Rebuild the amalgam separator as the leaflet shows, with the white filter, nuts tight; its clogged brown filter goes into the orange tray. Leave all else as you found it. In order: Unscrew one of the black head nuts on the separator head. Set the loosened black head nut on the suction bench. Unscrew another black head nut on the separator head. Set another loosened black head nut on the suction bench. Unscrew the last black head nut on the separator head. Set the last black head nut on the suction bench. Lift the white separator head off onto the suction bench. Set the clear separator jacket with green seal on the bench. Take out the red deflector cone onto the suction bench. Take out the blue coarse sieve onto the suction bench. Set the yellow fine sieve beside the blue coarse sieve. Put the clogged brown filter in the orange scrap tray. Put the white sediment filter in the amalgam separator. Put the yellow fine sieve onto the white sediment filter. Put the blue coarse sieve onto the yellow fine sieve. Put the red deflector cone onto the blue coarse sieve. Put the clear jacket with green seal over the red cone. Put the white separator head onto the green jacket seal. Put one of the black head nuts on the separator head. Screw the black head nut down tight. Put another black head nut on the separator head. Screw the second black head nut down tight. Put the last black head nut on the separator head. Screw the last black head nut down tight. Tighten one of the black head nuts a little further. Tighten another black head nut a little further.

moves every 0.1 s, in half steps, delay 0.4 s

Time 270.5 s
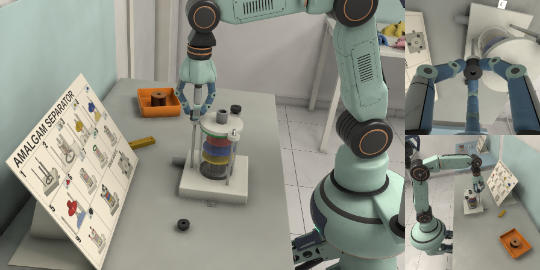C530 R505621478500600500584500446024t500481646i518509646m483511646e591548490

R498500499500610500500
R498498499500610500500
R498500499500610500500
R497500500500608500500i478493488m517485489
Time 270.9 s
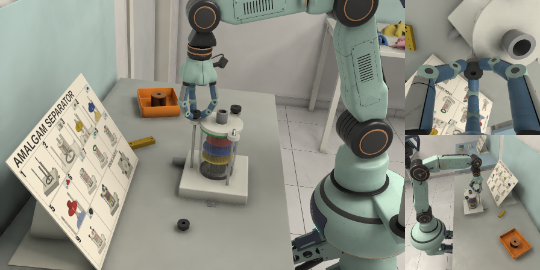C530 R505621478500600500517500401022t500482646i518508646m484511646e591548490

R497500500499610502500
R497500500499612502500
R497500500500610500500
R496500502500610500500t500516492i478494489
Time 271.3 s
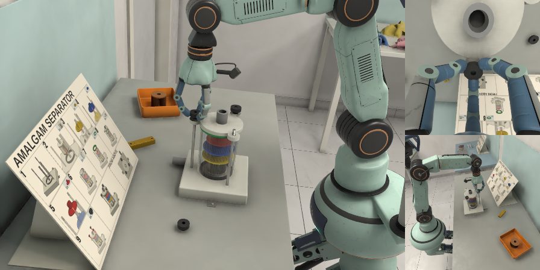C530 R506621478500600501439501421022t500482646i518508646m484511646e591548490

R497500503499610502500
R497500503499608502500
R497500503500608500500
R497500503500610500500
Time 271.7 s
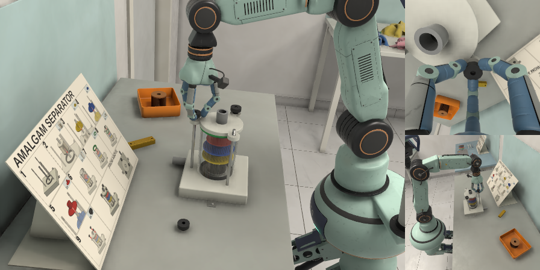C530 R506621478500600500400500493022t500482646i517508646m483510646e591548490

R499500504500610500500
R499500504500610500500
R500500503502610501500
R500500503502608501500
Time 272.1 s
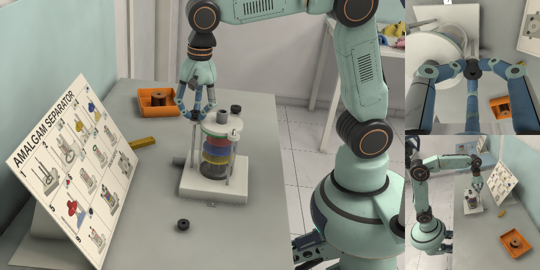C530 R505622477500600500428500569022t500481646i517508646m483510646e591548490

R500500503500608500500
R500500503500610500500
R502500501500610500500
R502500501500606500500t500515493i483493491m517488491
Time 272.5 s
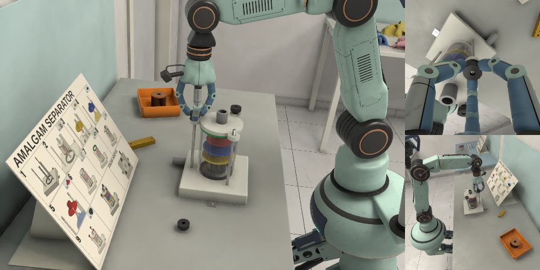C530 R505622478500600500504500600022t500481646i516509645m482510646e591548490

R502500501501576498500t500507497i491497496m508494496
Rt500499500i501500500m499500500
R503500500500472500500t500497500i502501500m498501500
R502500501500422500500t500496500i504502500m496502500
